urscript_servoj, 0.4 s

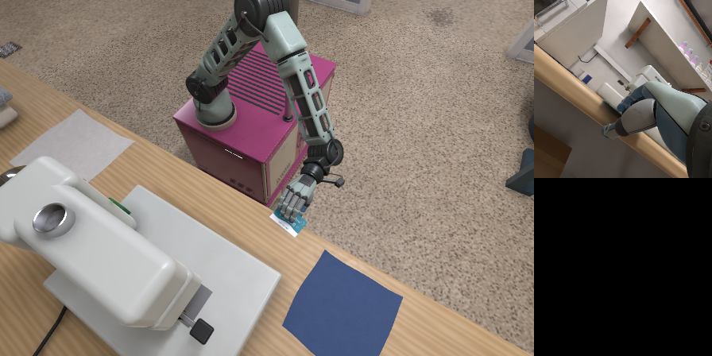R joints -91 34 -20 104 -95 73 139, 621 525 -4, 82 0 -58, 58 0 82, 33, tips 22 12 105, 17 57 105, 3 57 105, -10 56 102, -24 61 92. Camera 871 627 667, -41 -29 -87, -53 85 -3
servoj([-1.5809, 0.5917, -0.3419, 1.8163, -1.6667, 1.2707, 2.4244])
rq_move(151)
set_thumb([0.022, 0.012, 0.105])
set_index([0.017, 0.057, 0.105])
set_middle([0.003, 0.057, 0.105])
set_ring([-0.010, 0.056, 0.102])
set_little([-0.024, 0.061, 0.092])

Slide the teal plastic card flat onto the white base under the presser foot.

servoj([-1.5810, 0.5732, -0.3417, 1.8155, -1.6653, 1.2694, 2.4055])
rq_move(180)
set_thumb([0.013, 0.022, 0.103])
set_index([0.017, 0.054, 0.105])
set_middle([0.003, 0.054, 0.105])
set_little([-0.023, 0.066, 0.092])
